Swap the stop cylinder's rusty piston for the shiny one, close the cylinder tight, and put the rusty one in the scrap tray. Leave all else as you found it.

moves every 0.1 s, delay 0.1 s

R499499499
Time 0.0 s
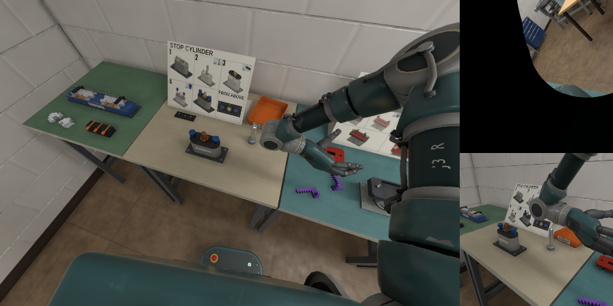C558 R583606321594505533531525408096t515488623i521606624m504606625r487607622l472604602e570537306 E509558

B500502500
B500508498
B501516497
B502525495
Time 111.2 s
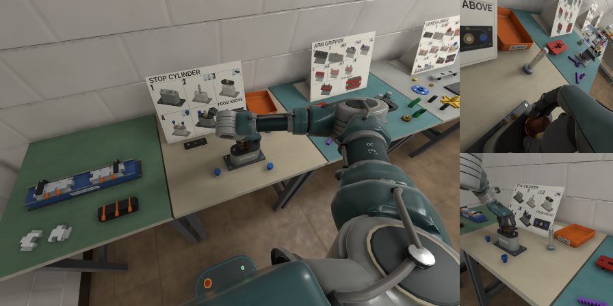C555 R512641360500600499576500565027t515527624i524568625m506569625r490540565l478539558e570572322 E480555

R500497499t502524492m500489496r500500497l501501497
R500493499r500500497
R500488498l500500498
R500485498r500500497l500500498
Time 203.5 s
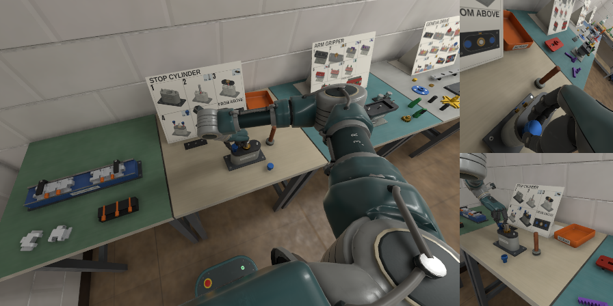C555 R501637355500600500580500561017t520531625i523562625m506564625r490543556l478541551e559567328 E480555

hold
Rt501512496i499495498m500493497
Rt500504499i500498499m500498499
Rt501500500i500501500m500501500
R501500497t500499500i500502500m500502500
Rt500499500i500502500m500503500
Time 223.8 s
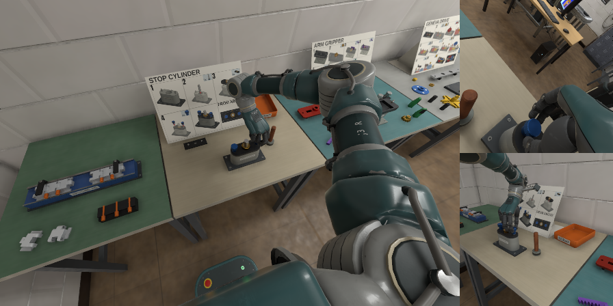C555 R524636364500600500563500422025t515526624i524567625m506566626r490540566l478539560e557556329 E480555

Rt500504500i500495500m500494500
Rt500501499i500499499m500498499
R499500499500516500500t500507498i499497499m500496498r500500499l501500499
R499500499500537500500t501514496i499494498m500494497r500500497l501500497
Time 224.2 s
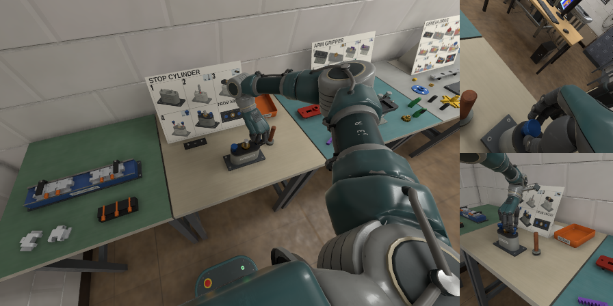C555 R524636364500600500562500421021t515528625i524564625m506564626r490540566l478539560e557556329 E480555

R500500499500552500500t502517495i499492498m500492496e511509496
R500500499500556500500i499491497r500500497l501500497
R500499498501557500500t502516495m499491496r500500497l501500497
R500499498501557500500m499491497e535504486
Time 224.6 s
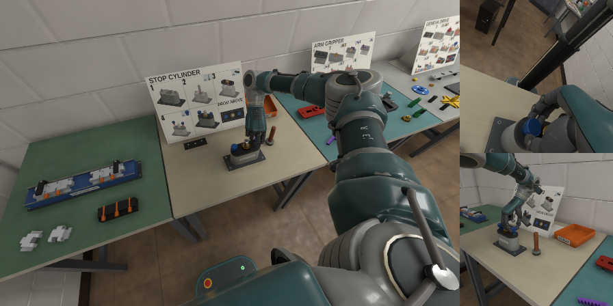C555 R524636364500600500496500400018t515530624i524564625m507563625r490540562l479539557e562560328 E480555

R500499498501557500500t503516495r500500497l500500498
R500499499500557500500i498492498r500500497l500500498
R500499498500557500500e544496473
R500499498501557500500r500501498l500501498
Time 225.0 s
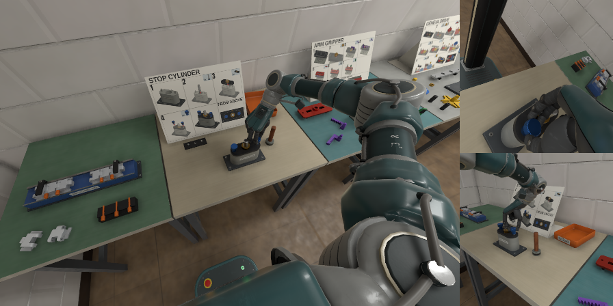C555 R524636364501600499426500433018t514530624i524564625m506562625r491540559l479539554e577560320 E480555

R499500498501558500500
R500500498501557500500e536489469
R500500498501550500500r499501499l500501499
R499500498501540499500
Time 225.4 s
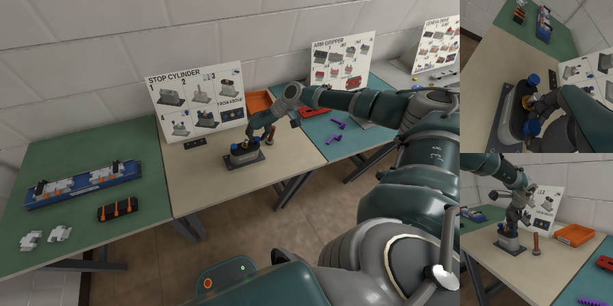C555 R524636364500600499400500506018t515530624i524564625m506562625r491541558l479540552e593557309 E480555

R499500499501533499500e511489490
R499500499501530499500r500501499l500501499
R499500499501529500500
R499500498500527500500e502491497
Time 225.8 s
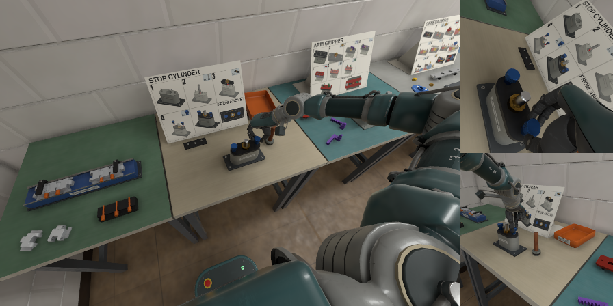C555 R524636365501600500414501550018t516529624i524564625m506562625r490542556l478542551e599552304 E480555

R499500498500526500500
R499500499500526500500
R499500498500530500500
R499500499500534499500
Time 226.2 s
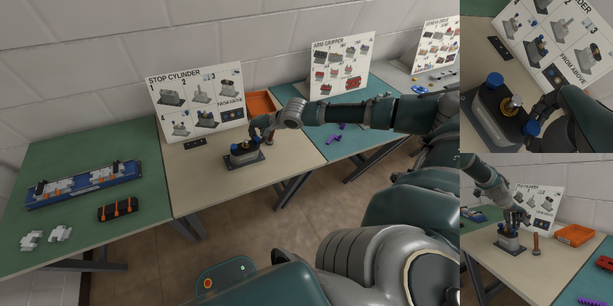C555 R524636364500600500437500578018t515529624i524563625m506562625r490542556l478542551e599550303 E480555

R499500499501538499500
R499499499501543500500e486506515
R499499499501551500500
R498500500500556499500
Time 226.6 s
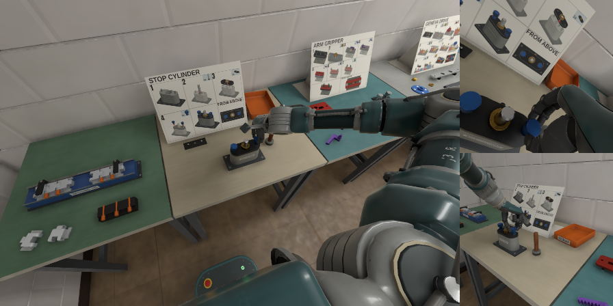C555 R524636364499600500488500599018t515529624i524563625m506562625r490542556l478542551e597553306 E480555

R498500500500558499500e462507533
R498499500500557499500
R499499499500557499500e458508528
R499500499500558499500
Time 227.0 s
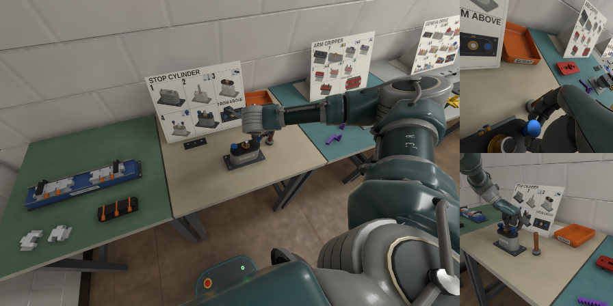C555 R524636365499600500562500579018t514529624i524562625m506561625r490542556l478542551e583556318 E480555

R498500499500558499500e462509520
R498500499499558499500
R498499499499557500500
R499500499499544500500t505518495m500493497r500501500
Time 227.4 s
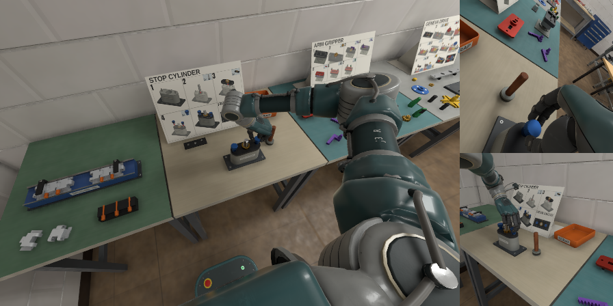C555 R525636365500600501599500510018t513529624i524562625m506562625r490542556l478542551e569560326 E480555

R499500499499523500500
hold
hold
R499498499500497500500t504512497i499494498m500495498
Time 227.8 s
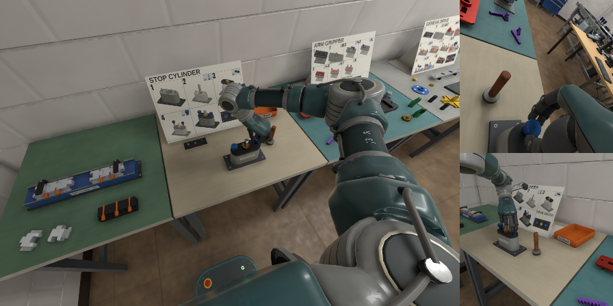C555 R525636364500600500598500481018t514529624i524563625m506562625r490543556l478542551e564563327 E480555

R499497499500493500500t501504499i500498499m500498499
R500495500500487500500t500499500i500501500m500501500
R500493500499480501500t499499500i500501500m500501500e510490497
R500494499499466501500t500498500i500502500m500502500e515487495
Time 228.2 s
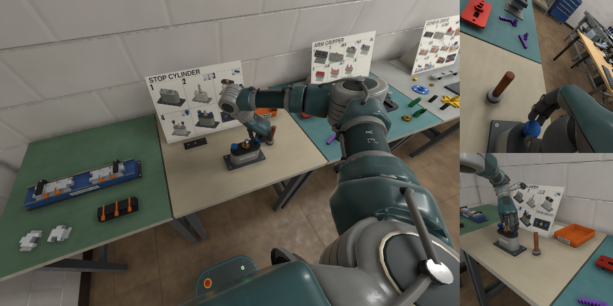C555 R525635364500600501600500493021t514528624i524564625m506564626r490543556l478542551e565562326 E480555

R499497498500452500500t500498500i500503500m500502500e523486491
R500499498500444500500t500494500i500506500m500507500r500499502l500499501
R500499498500442500500t501495500r500497503l500498504
R500499499500442500500t501497500i500504500r500498506l501497504e540491476
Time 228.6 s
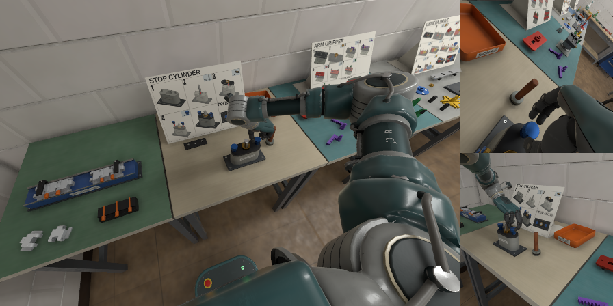C555 R525635365500600500583500556030t514524624i524568625m506568626r490542557l478541551e574558323 E480555

R499499499500442500500t501500500r500500504l501499505
R499499499500443500500r500500503e542492468
R500500498500443501500r500500502l500500503
R500500499500444501500r500500502l500499502
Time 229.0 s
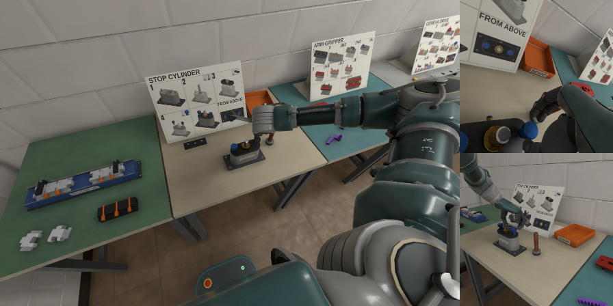C555 R524634364501600500517500599034t515522624i524571625m506571626r490541562l479540557e589554313 E480555

R500500499499447501500r500500502l500500502
R500499500500455501500r500500502l500500502
R500499500500465501500
R500498500500471501500r500500502
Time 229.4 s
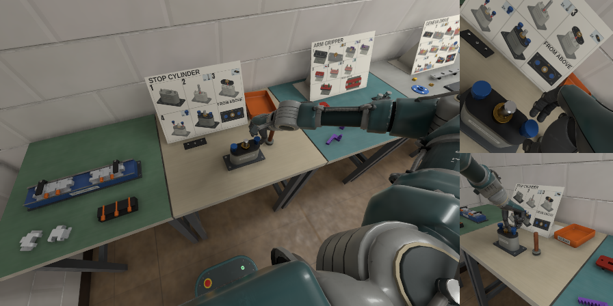C555 R524635364501600500450501587034t515523624i524571625m506571626r490541565l478539559e599553303 E480555

R499499499500473501500
R500499499500473501500
R499499499500474500500e495496504
R499499499500474500500
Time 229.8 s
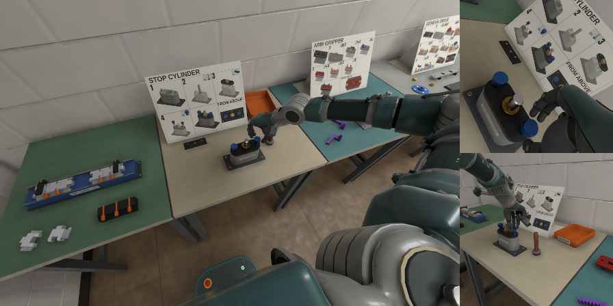C555 R524634364500600500422500562034t515523624i524571625m506571626r490541566l478539560e600551302 E480555

R499499499500474500500
R499500498500471501500
R499499498500465501500
R498499498500459501500
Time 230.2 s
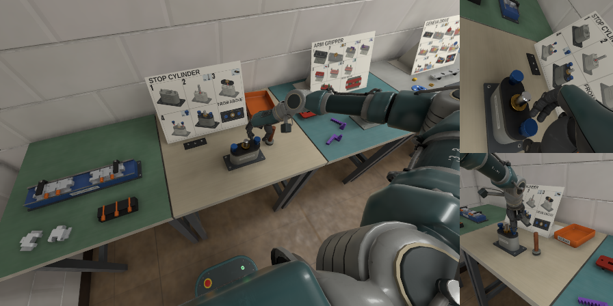C555 R524635365500600500404500528034t515523624i524571625m506571626r490541566l478539560e598552304 E480555

R498499498500452501500
R498499498500447500500
R499499498500443500500e460509532
R499499498500442500500
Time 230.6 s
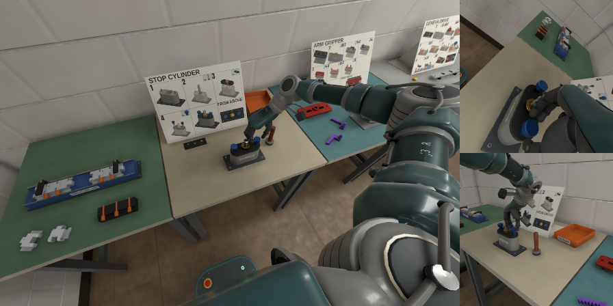C555 R524635364500600500404500471034t515523624i524571625m506571626r490541566l478539560e589557312 E480555

R499500497499442500500m501501500e452504530
R498500497500442499500m501503500
R499499499500442499500m501502500
R500499499500442499500m500501500e459498517
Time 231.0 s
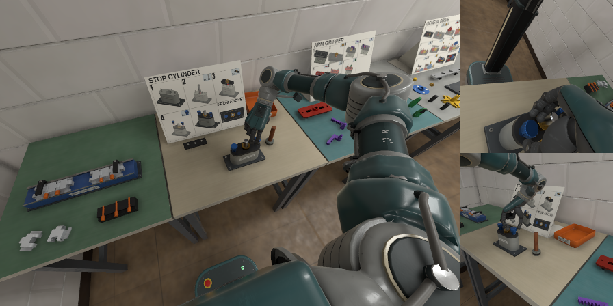C555 R524634364499600500464500407033t515523624i524571625m506571625r490541566l478539560e572559323 E480555

R501500499500442499500
R500499499501442499500
R500502498501450499500e483493506
R500505499501464499500
